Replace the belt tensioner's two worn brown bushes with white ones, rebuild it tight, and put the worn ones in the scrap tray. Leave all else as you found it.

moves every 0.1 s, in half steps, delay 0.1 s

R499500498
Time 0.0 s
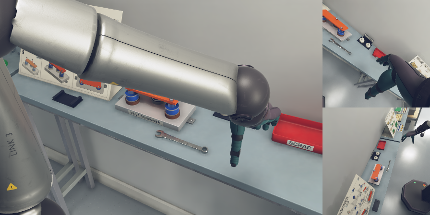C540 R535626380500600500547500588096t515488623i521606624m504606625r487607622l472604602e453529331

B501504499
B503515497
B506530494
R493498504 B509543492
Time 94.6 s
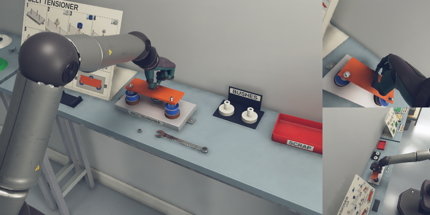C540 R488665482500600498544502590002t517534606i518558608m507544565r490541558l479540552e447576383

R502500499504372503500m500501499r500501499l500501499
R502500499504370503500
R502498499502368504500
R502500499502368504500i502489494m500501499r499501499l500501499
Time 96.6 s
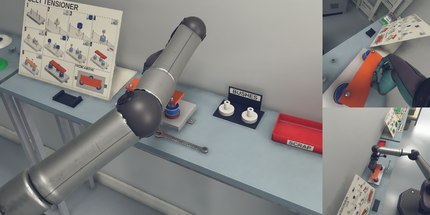C540 R489664483501600500418500558007t519531606i518560608m507545562r490542556l478542551e482613387

R499498494499630503500i499505499m500498507r500499504l500499503
R497500495501638502500t499500500i500502500m500498507r500498507l501498506
R498502492501640502500t499500500m500500506r500500504l500499504
R498504492501638502500i500499500m500500505r500500504
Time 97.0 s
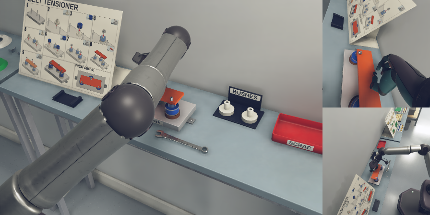C540 R488664483501600499477501597009t518530606i518565608m507543571r490541562l478540556e475594374

R500502491503634501500l500500502
R501500493502630499500r500500502
R502494495504626498500r500500502l501500502e335428577
R502490495504624498500
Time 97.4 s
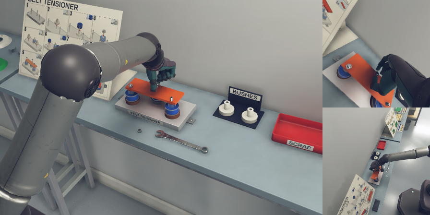C540 R488666482499600498546502589009t518530606i518564608m507543574r490541565l478540558e450577381

R503488496504626498500r500499501
R503488496503632496500
R501490497502636495500
R501492497500640496500e445544600
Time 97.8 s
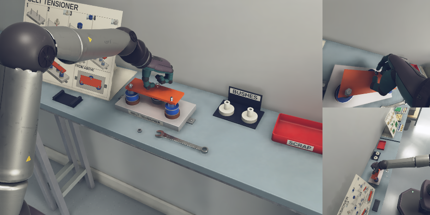C540 R488665482498600500592502539009t518530606i518564608m507543574r490540566l479540559e432576395

R499494498500634496500e468558601
R499498498498620496500
R496502497498594496500
R496502497498560496500
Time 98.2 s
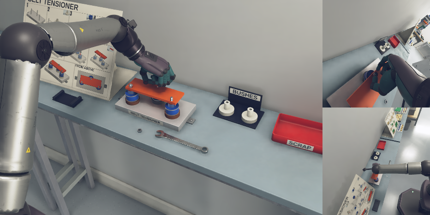C540 R488665482499600500596501474009t518530606i518564608m507543574r490540566l479540559e428584409

hold
hold
hold
hold
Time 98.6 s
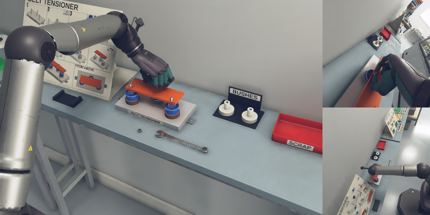C540 R488665482500600500592500461009t518530606i518564608m507543574r490540566l479540559e427587412

R501498497500498500500t500505500i501496500
R501498497500496500500i501495500
R501498497500492500500
R500498496500486500500i500495500
R500498496500470500500t499500500i500495500
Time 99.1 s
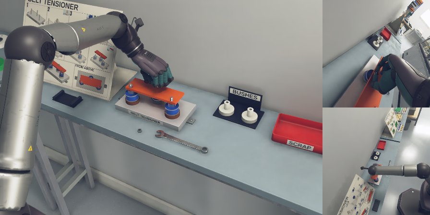C540 R488665482500600500593500464002t518534607i519560608m507543574r490540566l479540559e427586411

R503500496501446502500t500498499i500499499
R503500496501418502500t500503497i501496497m500500498r500500498l500500499
R501500497501394502500t501508495i502493495m500500497r500500497l500500497
R501498497500378500500t501510495i502492495m500500497l501500497
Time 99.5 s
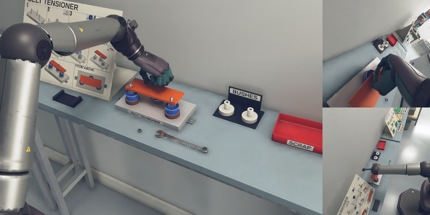C540 R488665482499600500600501494003t518533606i519558607m507543573r490540565l479540559e428580403

R501498497502372499500t501511495i502490495m500500497r500500497e552460406
R501500497502372499500m500500497r500500497l501501498
R501500497502376499500m500500497l500500498
R502500499502378499500m500500497r500500497l500500498
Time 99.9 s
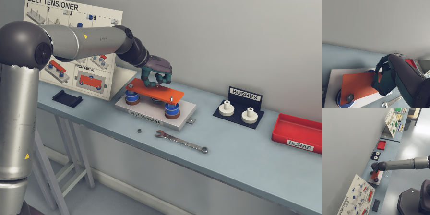C540 R488665482499600499581502559002t517534606i520558607m507543569r490540561l479540555e438575389

R502500499502380499500m500500497l500500498
R502500499503378501500m500500497r500501497l500501498e668570415
R502500499504374503500
R502498499504370503500t503510495m500501498r500501498l500501498
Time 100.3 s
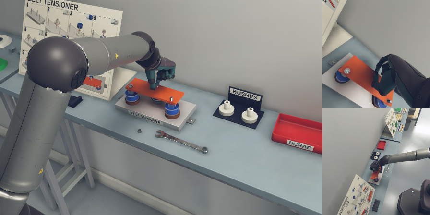C540 R488665482500600498535502594002t516534606i520558607m507543566r490540559l478540553e454579379

R502498499504368503500
R502498499504368503500
R502498499505368504500m500501499r500501499
R502500499503374505500
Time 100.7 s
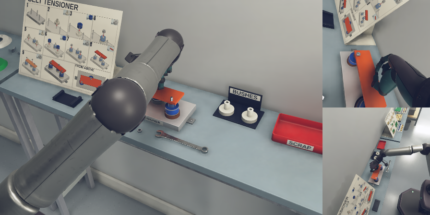C540 R488665483501600498465502594002t517534606i520558607m507544564r490541557l478541551e477598375

R501500497502382504500
R501500497501402502500
R500500496499424503500
R500502496499450503500
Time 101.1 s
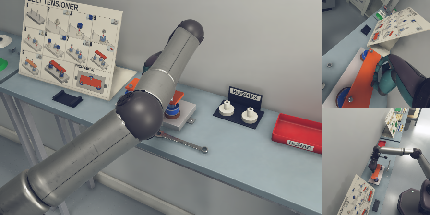C540 R488665483500600501412500548002t518534606i520558608m507545563r490542556l478541551e481616392

R500502496498472501500
hold
hold
hold
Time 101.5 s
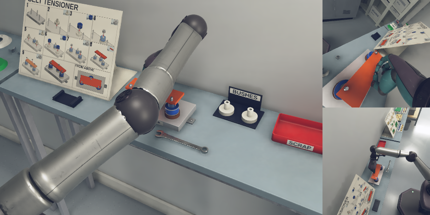C540 R488665483500600501406500533002t518534606i520558608m507545563r490542556l478541551e479619397

Rr500501500
R503500496498506501500t501505498i500495498
R503498496500516500500t500499500i500501500r500499500
R503496496500538500500t500497500i500502500r500499500
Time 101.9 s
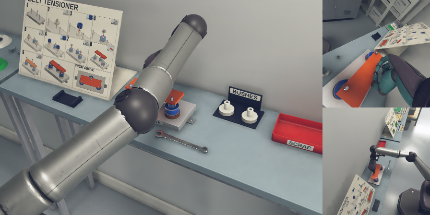C540 R488665483500600500406500534002t518534606i520558608m507545563r490543556l478541551e479619397

R503494496500562500500t500495502i500504500e523462424
R503494496500592500500t500496500i500504500
R500494496500614500500
R500496496501630502500i499502500m500499505r500499502l501498502
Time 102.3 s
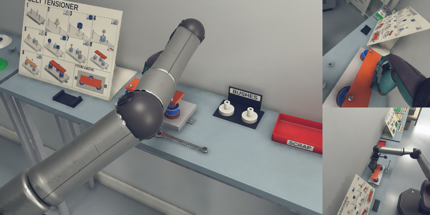C540 R489664483501600499429501570009t518530606i520563608m507545563r490542556l478541551e482610383

R497498495503636501500i498501500m500498507r500499506l501498505
R497502495503638501500t499500500m500498508l501498505
R497502495502638499500m500500506
R499500494502634499500r500500502l500500502
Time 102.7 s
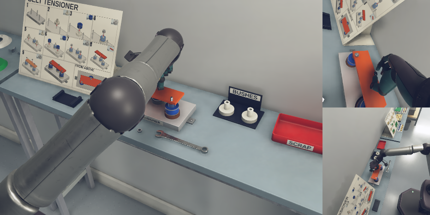C540 R488665482500600498496502600009t518530606i518564608m507543572r490541562l479539556e470589374

R502496495504628498500m500501502r500500502l500500502
R502492495505624497500
R502488495505622497500r500500502l500500502e350456580
R501486497503626496500m499500501r500500502e372480582
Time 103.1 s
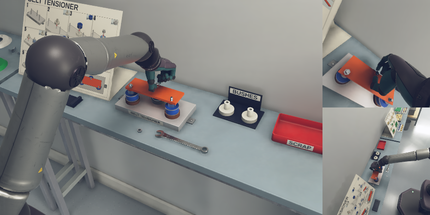C540 R488666482498600498560502580009t517530606i518564608m507544573r490540564l479539558e444575385

R501486497503630496500e399504586
R502490499502636495500m500500501
R499492498500638496500
R497494499500634496500
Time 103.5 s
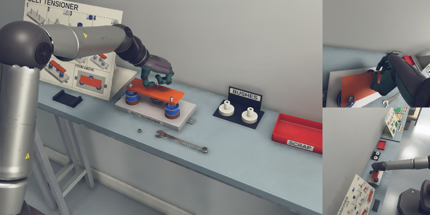C540 R488665482498600500598502520009t517530606i518564608m506544574r490540566l479539559e430577398

R495498498498618496500
R495502498498592496500
R496502497498556496500
R496500497499528498500
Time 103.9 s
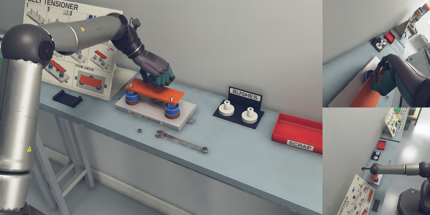C540 R488665482500600500594500466009t517530606i518564608m506544574r490540566l479539559e427586410

hold
hold
R501500497
hold
hold
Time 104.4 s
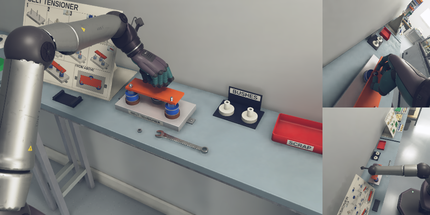C540 R487665482500600500592500461009t517530606i518564608m506544574r490540566l479539559e427587412

R501498497500498500500t500504500i500495500
R501498497500496500500
R501498497500494500500t500504500i500495500
R501498497500488500500i501495500
R501498497500470500500t500502500i500499500
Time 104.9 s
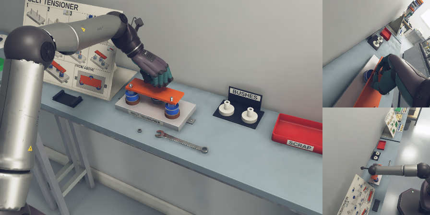C540 R488665482500600500593500463003t517534606i518559608m506544574r490540566l479539559e427586411

R501498497500446500500t500499500i500498499
R503500496500416500500t501503497i501495496m500500497r500500498l500501499
R503500496500394500500t501508495i502490494r500500497l501500497e522446418
R501500497501378502500t501510495m500500497l501501497
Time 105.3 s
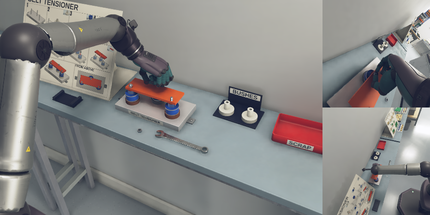C540 R488665482500600500599500487003t518533606i518558608m507544574r490540565l479539559e427582406

R501498497501372502500t501510495i502490495m500500497r500500497
R501500497502372499500m500500497r500500497l500500498
R501500497502376499500m500500497l500500498
R501502497502378499500t501510495m500500497r500500497l500500498
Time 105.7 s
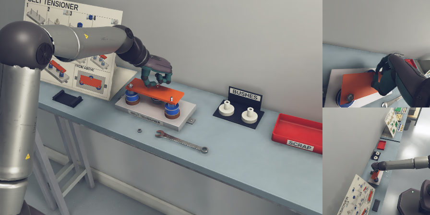C540 R488665482499600499585502552002t518534606i519558607m507544570r491541561l479540556e434575392

R502502499502380499500e648540412
R502502499503378501500i502489495m500500497r499501497l500501498
R502500499504374503500
R502498499504372503500m500500497l500501498
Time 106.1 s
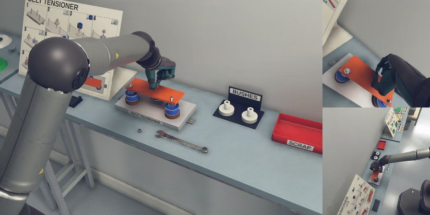C540 R488665482500600498534502594002t518534606i519558607m507544566r490541558l479540553e455579379

R502498499504368503500
R502498499504368503500m500501498r500501499l500501499
R502500499502368504500
R502500499502374504500
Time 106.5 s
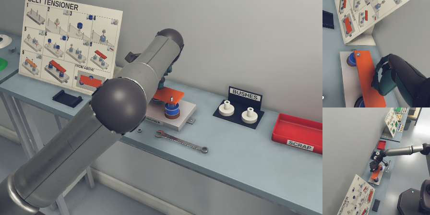C540 R488665483501600499465502594002t518534606i520557608m507544563r490541557l478541551e477598375

R501500497502382504500
R501502497500402504500
R501502497499424503500
R501502497499450503500
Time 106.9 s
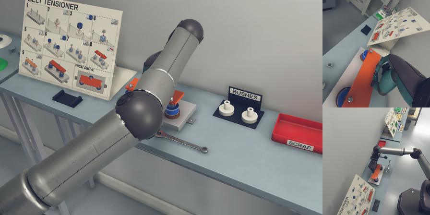C540 R488665483500600501412500548002t519534606i520557608m507545563r490542556l478542551e481616393

R501502497498472501500
R503502496
hold
hold
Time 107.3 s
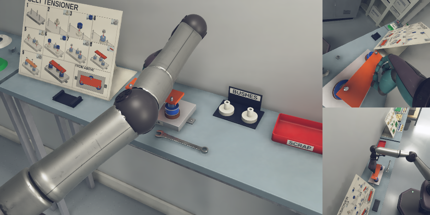C540 R488665483500600501405500533002t519534606i520558608m507545563r490542556l478542551e479619397

hold
R503500496498506501500t500507496i500493496r500501500
R503498496498516501500t500502499i500498499r500501500
R503496496500538500500t500499500i500501500r500499500
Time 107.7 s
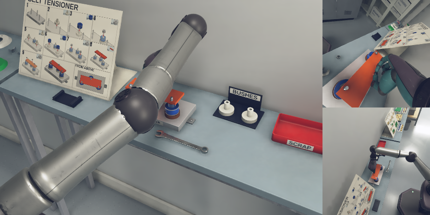C540 R488665483500600500405500532002t518534606i519558608m507545563r490542556l478542551e479619397

R503494496500564500500t500496501i500503500r500499500e524462422
R504494495500594500500t500494502i500505500
R502496495500616500500t500497500
R499498494501630502500i500504500m500499503r500499502l500499501
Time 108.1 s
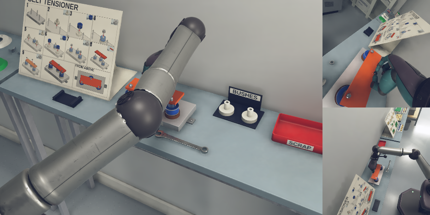C540 R489664483501600500423501564009t519530607i519562608m507545563r490542556l478542551e482610383

R499500494501636502500t499500499i499502500m500499507r500498503l500500503
R499502494503638501500m500498507r500499506l500499504
R499502494503638501500m500499507r500500504
R501500493503634501500m500500505r500500503l501497504
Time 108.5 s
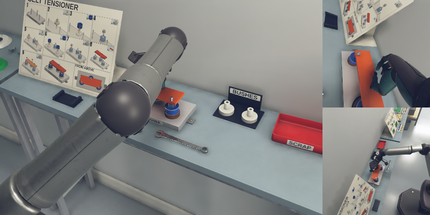C540 R488664483500600498477502597009t518530606i518564608m507543569r490540560l478541554e475595374

R501496493504630498500r500500502l501498503
R502492495504626498500r500500502l501499503e336426574
R502488495504624498500r500500502
R503488496504626498500r500500502
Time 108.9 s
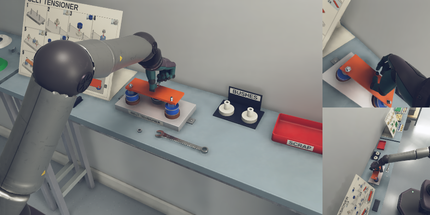C540 R488666482499600498546502589009t518530606i518564608m507543574r490540564l479539558e450577381

R503490496503632496500r500500502l500500501
R501490497502636495500
R501492497500640496500
R499494498500634496500e468558601
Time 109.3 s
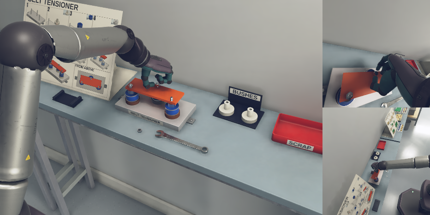C540 R488665482498600500596502530009t518530606i518564608m507543574r490540566l479539559e430577398

R497500499498620496500
R496502497498592496500
R496502497498558496500m500500501
hold
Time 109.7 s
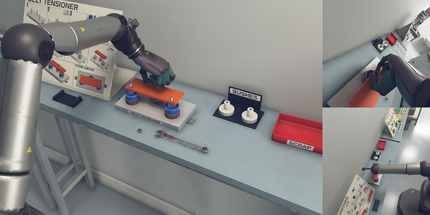C540 R488665482499600500596501473009t518530606i518564608m507543574r490540566l479539560e428584408

hold
hold
hold
R501500497500498500500t500504500i500495499
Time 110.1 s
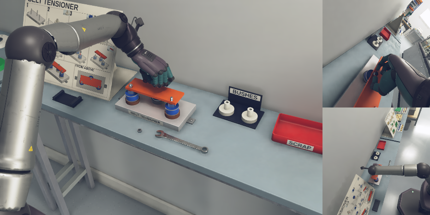C540 R488665482500600500592500461009t518530606i518564608m507543574r490540566l479539560e428587411

R501498497500496500500t500505500
R501498497501492502500i500495500
R501498497501488502500i501495500
R501498497500470500500
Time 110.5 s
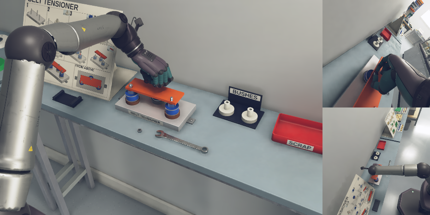C540 R488665482500600500593500464003t518534606i518559608m507543574r490540566l479539560e428586411

R503498496500448500500t500499499i500499499
R503500496500418500500t500503497i500496497m500500498r500500498l500501498
R503500496500394500500t501508496i501492495m500500497r500500497l501500497
R501500497500378500500t501509495i502491495m500500497r500500497l501500497
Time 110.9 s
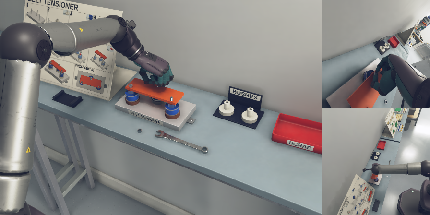C540 R488665482499600499600501502002t518534606i518558607m507544573r490540564l479539558e428580403

R501500497502372499500t501510495i502490495m500500497r500500497l501501497e552458406
R501500497503372501500m500500497r500500497l501500498
R501500497503374501500t501510495m500500497r500500497l500500498
R501502497502378499500m500500497r500500497l500500498
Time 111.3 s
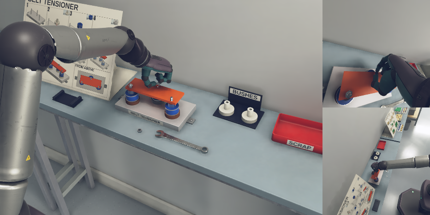C540 R488665482499600499575502566002t518534606i519558607m507544569r490540561l479539555e438574388

R502502499502380499500
R502502499502378499500i502489495m500500497r500501497l500501498
R502500499503374501500e674602427
R502500499504370503500m500500497l500501498
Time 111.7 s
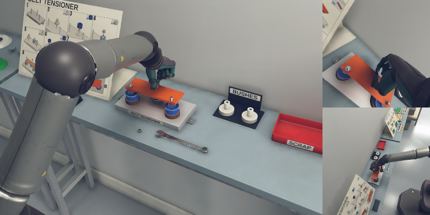C540 R488665482501600497518502598002t517534606i519558607m507544566r490541558l479540552e461582377

R502498499505368504500m500501498r499501499
R502500499505368504500
R502500499504368503500
R502500499502374504500m500501499r500502499l500501500
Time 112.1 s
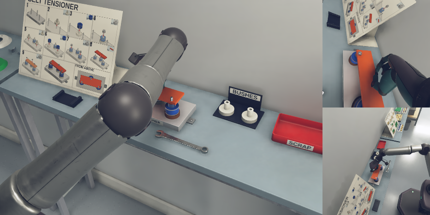C540 R488665483501600499448501586002t518534606i519557608m507545564r490541557l478541551e480603377

R502500499502382504500
R501502497499402503500
R501502497499424503500
R501502497498450501500
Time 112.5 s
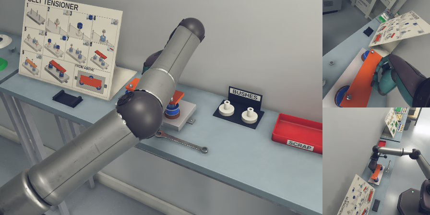C540 R488664483500600501412500548003t519534606i519557608m507545563r490543556l478542551e482614389

R503502496498472501500
hold
R503502496
hold
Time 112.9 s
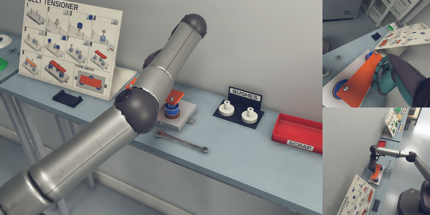C540 R488664483500600500405500532003t519534606i519557608m507545563r490543556l478542551e479619397

hold
R503500496498506501500t500507496i501493496
R503498496500516500500t500502499i500498499
R504496495500538500500t500499500i500501500
R504494495500564500500t500496501i500503500e524462422
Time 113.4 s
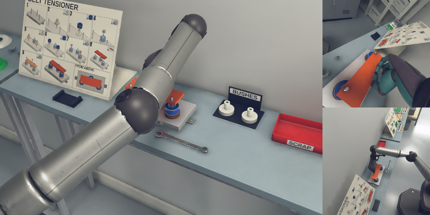C540 R488664483500600500407500536003t519534606i519558608m507545563r490543556l478542551e479619397

R504496495500594500500t500494502i500505500
R502496495500616500500t500497500
R499498494501630502500i499504500m500499502r500499502l500499501
R499500494501636502500t499500499i499502500m500498506r500498504l501498503
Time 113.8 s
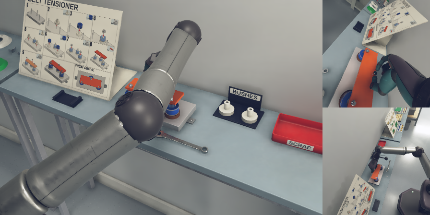C540 R489664483501600499435501576010t519529607i519563608m507545563r490543556l478542551e482610383

R499502494503640501500t499500500m500498507r500499503l501497504
R499502494503640501500i499500500m500499507r500499506l501499505
R501500493503634501500m499500505
R501496493504628500500m499501504r500499505l500499503
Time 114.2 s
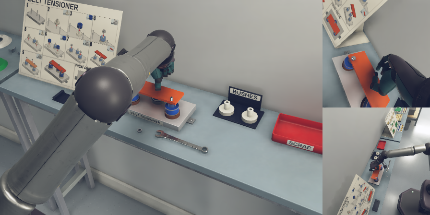C540 R488665482500600498505502600009t518530607i518564608m507543571r490541562l479539556e470589374

R503492494504624498500r500500502l500500502e337428573
R502488495504624498500r500500502l500500502e350456580
R503488496503626496500m500500501e373480584
R503488496503632496500e395502588
